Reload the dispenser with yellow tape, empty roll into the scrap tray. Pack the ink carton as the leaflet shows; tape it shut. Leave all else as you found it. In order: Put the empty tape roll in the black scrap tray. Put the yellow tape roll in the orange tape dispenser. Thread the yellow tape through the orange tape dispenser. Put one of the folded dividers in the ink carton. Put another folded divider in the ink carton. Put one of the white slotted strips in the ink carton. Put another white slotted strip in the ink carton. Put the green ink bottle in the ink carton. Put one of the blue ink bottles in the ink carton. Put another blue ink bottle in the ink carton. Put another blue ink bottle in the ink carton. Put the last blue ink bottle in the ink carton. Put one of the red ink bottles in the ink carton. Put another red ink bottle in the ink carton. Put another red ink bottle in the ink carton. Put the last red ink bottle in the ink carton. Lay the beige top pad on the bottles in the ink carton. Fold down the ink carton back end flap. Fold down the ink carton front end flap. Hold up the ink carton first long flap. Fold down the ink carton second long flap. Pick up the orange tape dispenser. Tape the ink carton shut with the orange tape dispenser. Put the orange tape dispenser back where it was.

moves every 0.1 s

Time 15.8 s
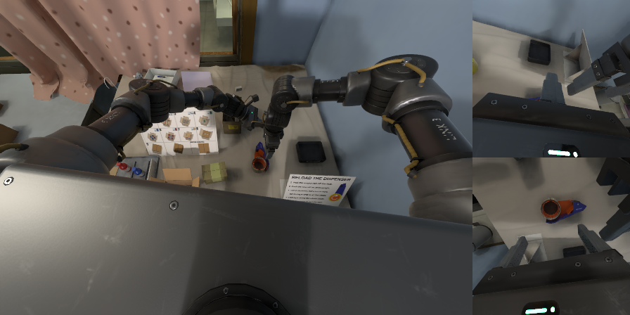C566 R535660334500600500497500600100e587564321 L539658359584550481487485402000e438588334

R500509500e500509500 L500509500e500509500
R500515500e500515500 L500515500e500515500
R500521500e500520500 L500520500e501520499
R500526500e499524499 L500526500e503523498
R500524500e499523500 L500524500e502522499
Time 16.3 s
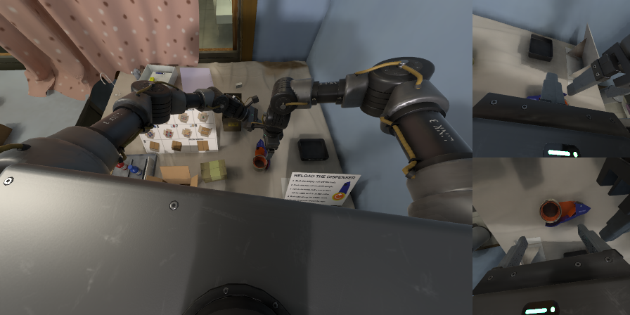C566 R535662334500600500497500600100e587564320 L539660358584550481487485402000e439588333

R500520500e500521500 L500521500e500521500
R500519500e501520500 L499519500e499520500
R500519499e500519500 L499519500e499519500
R500519499e500519500 L500519500e500519500
R500520500e500520500 L501520500e500520500
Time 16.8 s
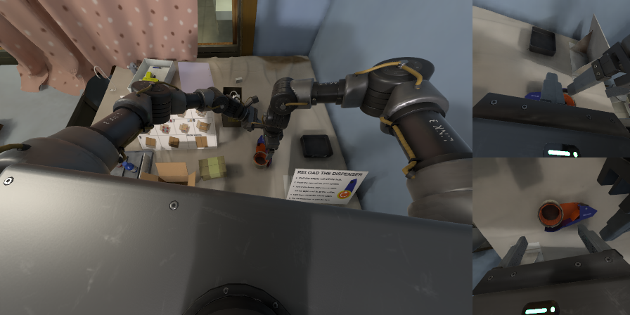C566 R535661334500600500497500600100e587565320 L539659359584550481487485402000e439588333

R500520500e500520500 L500520500e499520500
R500521500e500521500 L500521500e500521500
R500520500e500521500 L500520500e500521500
R500520500e500521500 L500521499e500521500
R500520500e500521500 L500520500e499521500
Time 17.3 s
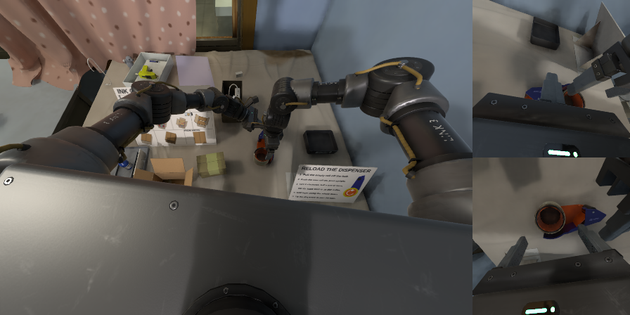C566 R535661334500600500497500600100e587564320 L539659358584550481487485402000e439588333

R500518500e500519500 L500517500e498519501
R500514499e501516501 L500514500e496516502
R500507500 L500507500e498509502
hold
hold
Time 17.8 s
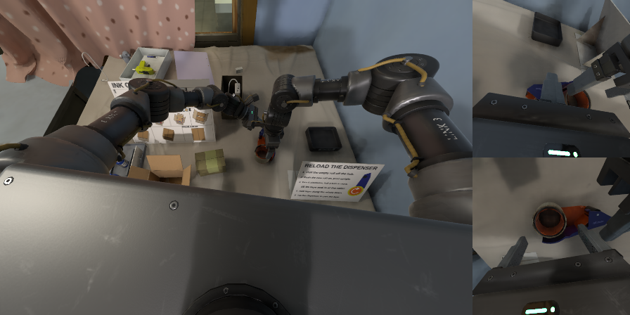C566 R535659334500600500497500600100e588564320 L539657359584550481487485402000e438588334

hold
L500501499
hold
R499506499 L498507500
R497513498 L495515500500499500500
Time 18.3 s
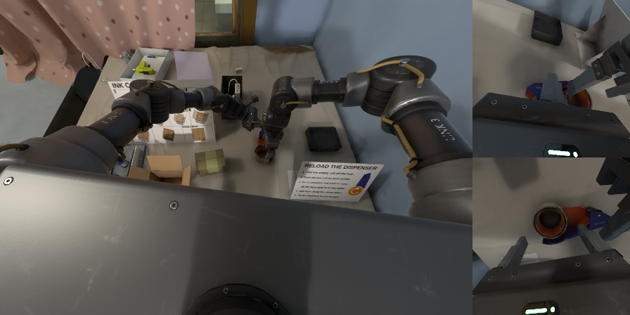C566 R534661334500600500497500600100e587565320 L539659358584550481487485402000e438589333

R496522498 L494520500
R496529498 L495519500500499500500
R497531499 L497515500
R499528499 L499511500
R500520499 L500507500
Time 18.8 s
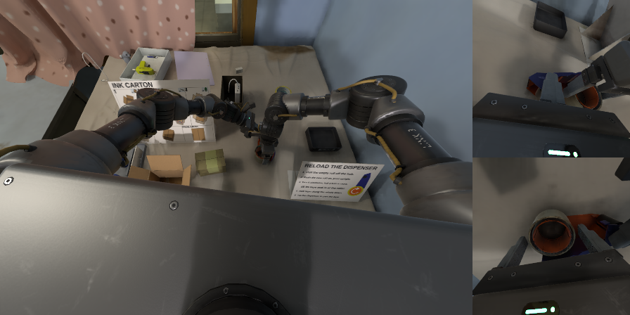C566 R533676333500600500497500600100e584575319 L537667359585550482488485402000e441594331

hold
hold
hold
hold
R501500501500500500460
R501500501500500500460
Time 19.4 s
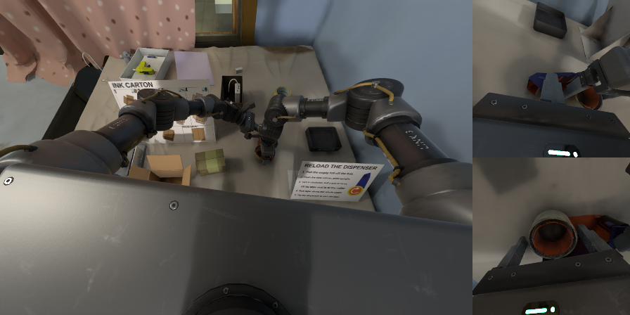C566 R533677333500600500497500600097e583577319 L537667359585549482488485402000e441594331

R500501501500500500460
R500501500500500500460
R500500499500500500460
R500500499499500500490
R500499499499500500490
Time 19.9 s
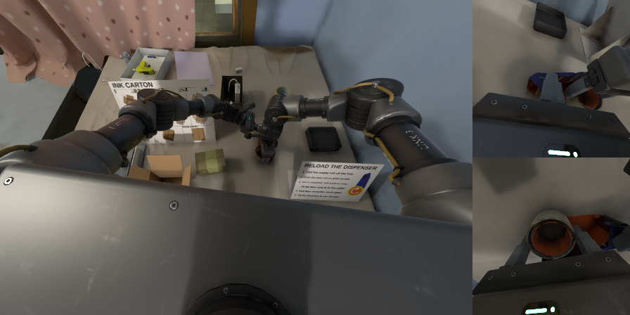C566 R533677333500600500497500600081e583576318 L537667359585549482488485402000e441594331

R500495500500500500490
R500490500
R500487500
R500486500
R500486500
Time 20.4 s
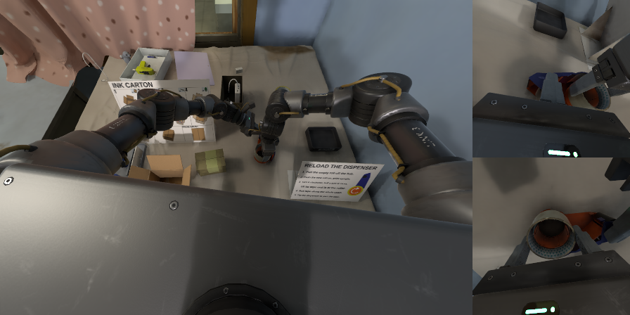C566 R533671333500600500497500600080e584573319 L537667359585549482488485402000e441594331

R500485500
R500478500e502482504
R505473501500501500500
R523478507500507500500
R543488512499512500500
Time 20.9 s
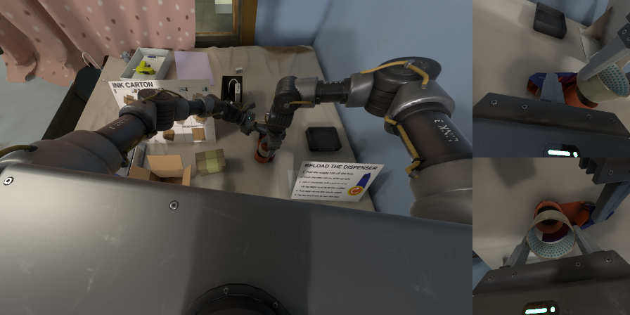C566 R540660335500600500504500600080e590565320 L538667359585549482488485402000e441594331

R556496516499516500500
R558499517500517500500
R559500517500518500500
R559501517500518500500e537494482
R560501517500518500500e532494483
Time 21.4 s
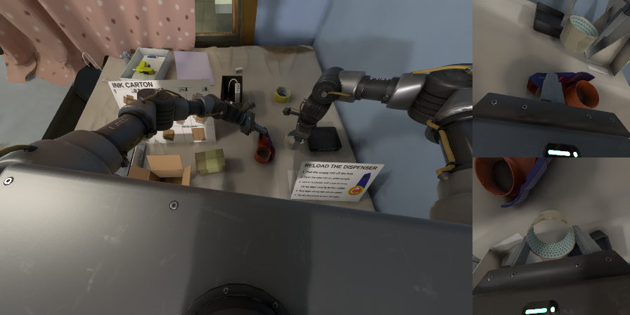C566 R571659344500600500535500594080e611562311 L537667359585549482488485402000e441594331

R560500517501517500500e528495484
R559500517500517500500
R558500517500518500500
R559501517500518499500
R556502516501517499500
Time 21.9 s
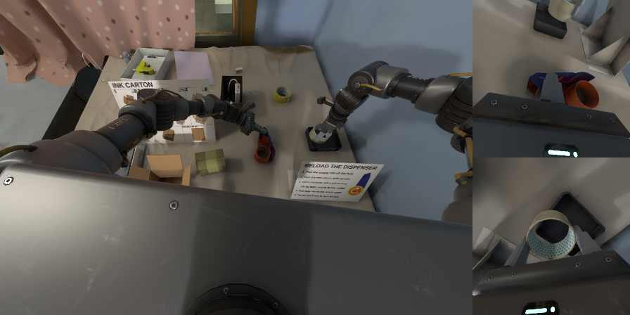C566 R603659353500600499564501577080e623561304 L537667359585549482488485402000e441594331

R543505512501513499500
R528507508500509500500
R513505504500505500500
hold
R500500501500500499500
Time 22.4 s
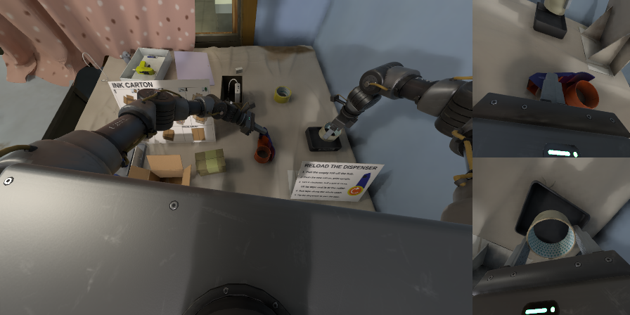C566 R614661355500600500573500569080e624563303 L537667359585549482488485402000e441594331

hold
hold
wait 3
R499501501
hold
hold
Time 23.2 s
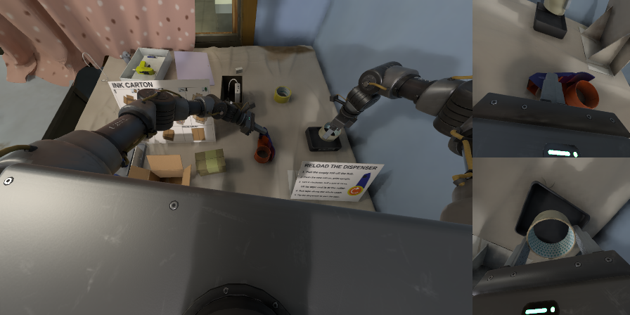C566 R613661356500600500573500569080e624563303 L537667359585549482488485402000e441594331

R501503500
R501515501
R500528502
R500529502
R500523501
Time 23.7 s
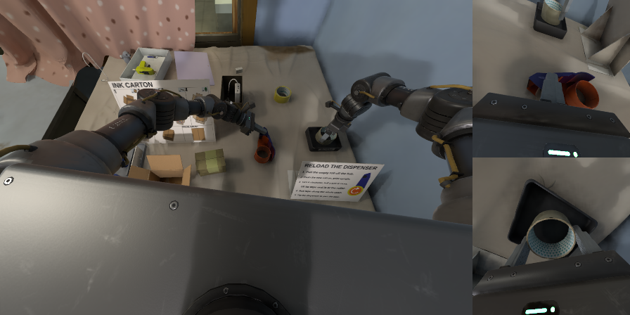C566 R614672356500600500572500569080e620570304 L537667359585549482488485402000e441594331

R500512500
hold
hold
R500501501
hold
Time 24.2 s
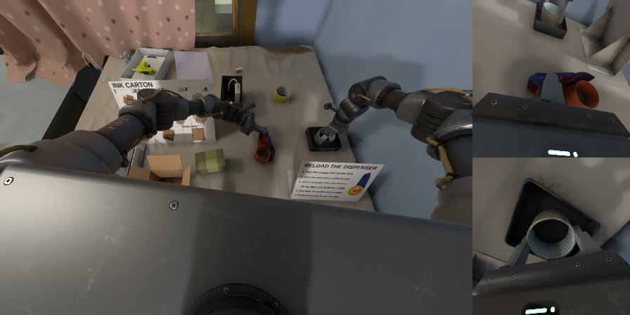C566 R613674356500600500573500569080e619572304 L537667359585549482488485402000e441594331

hold
R500500500500500500529
hold
hold
hold
hold
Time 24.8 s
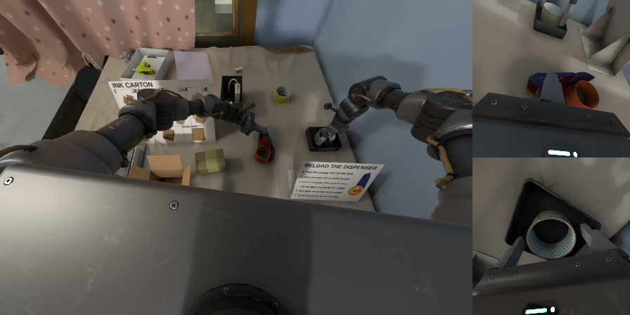C566 R613673356500600500573500569109e619572304 L537667359585549482488485402000e441594331

hold
R501499501 L500502499
R500487501 L500493499
R500473500e511479497 L500481499
R500463500e512472498 L500467501
R500462499 L499458499
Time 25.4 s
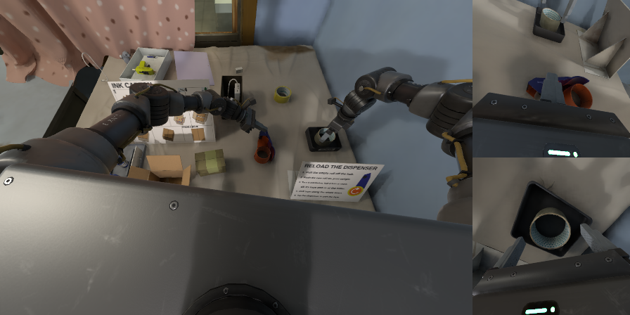C566 R613664356500600500573500569109e622564303 L537660358585550482489485402000e436590333

R500475499 L499449499
R499491500 L500443500
L500452501
L501465501
L500482499
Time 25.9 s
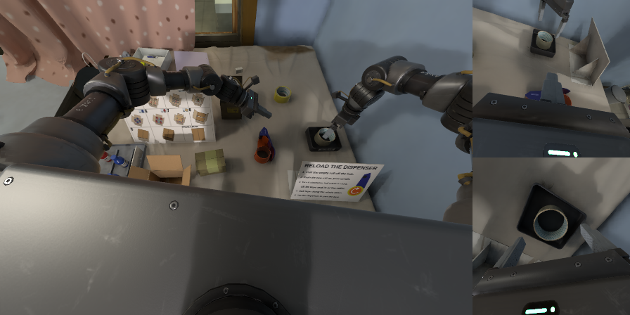C566 R613657356500600500573500569109e624560303 L537635359585550483489485402000e427575338

L500493499
hold
hold
B500500503
B500500513
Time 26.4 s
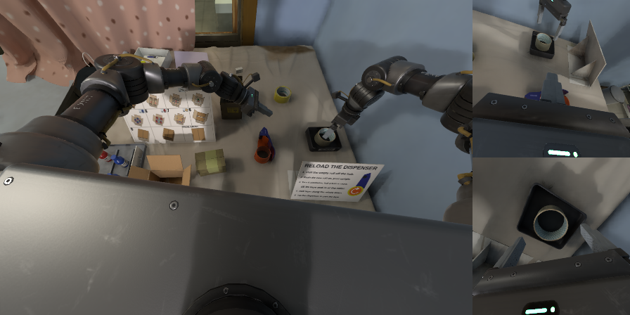C566 R613658356500600500573500569109e624560303 L537633358585550482488485402000e427574338

B500500528
R498499501 L497500501 B500500543
B500500554
R497499501 B500500563
B500500569
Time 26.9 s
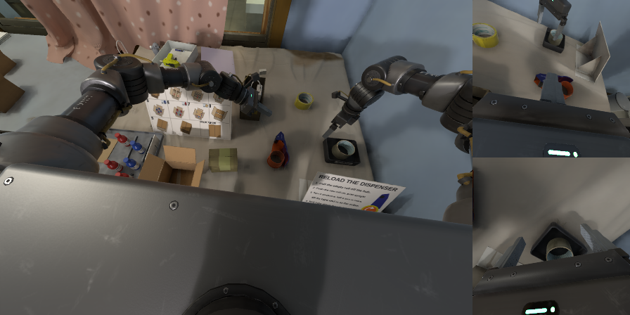C566 R613657356500600500573500569109e624560303 L537633359585550482488485402000e427574338

R499500500 B500500571
L499500499 B500500571
B500500567
B500500560
L501499499 B500500550
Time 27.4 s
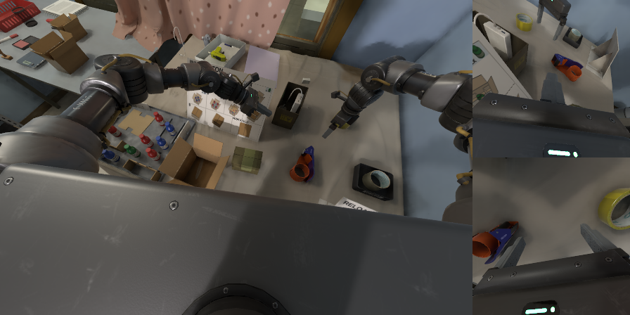C566 R613657356500600500573500569109e624560303 L537633359585550482488485402000e427574338

R502500499 L502499499 B500500538
B500500524
R502500499 L502500499 B500500510
R502500498 L503500499
hold
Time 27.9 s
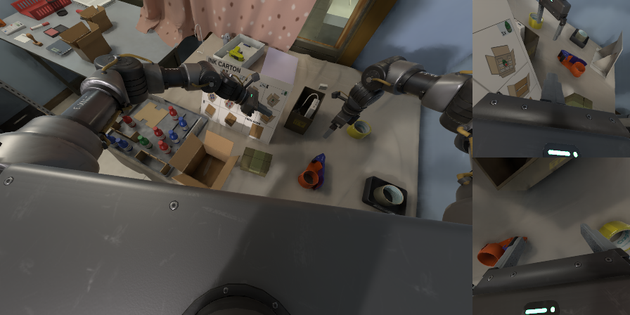C566 R613657356500600500573500569109e624560303 L537633358585550482488485402000e427575338

hold
hold
hold
R508500502501493497500
R518501503502484494500
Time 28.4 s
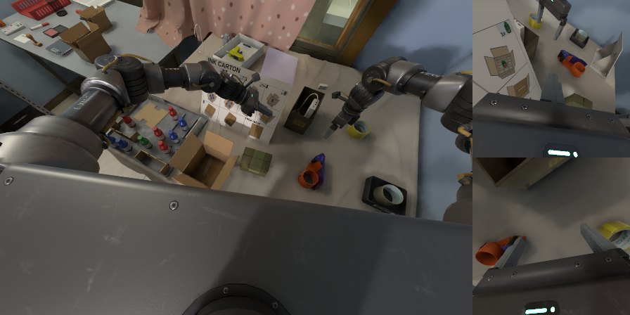C566 R615658356502600500570498572109e624560303 L537633358585550482488485402000e427575338

R527502505504476491500
R533503508505470489500
R537503509504466487500
R537502509504466486500
R537502509503466485500
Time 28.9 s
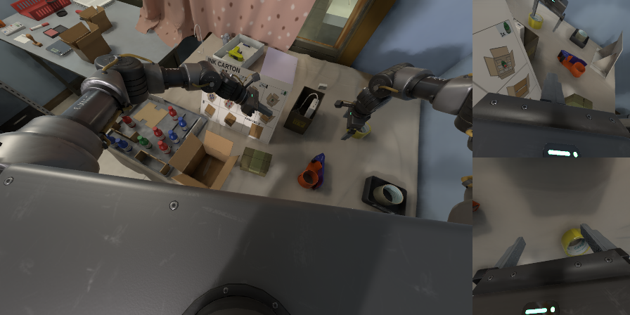C566 R632659360519597513520483597109e628558300 L537633358585550482488485402000e427575338

R538502509502466484500e509502493
R537501509500468482500e509506490
R538502508499468481500e510509489
R537502509499468481500e510508489
R535502508498470481500e511510486
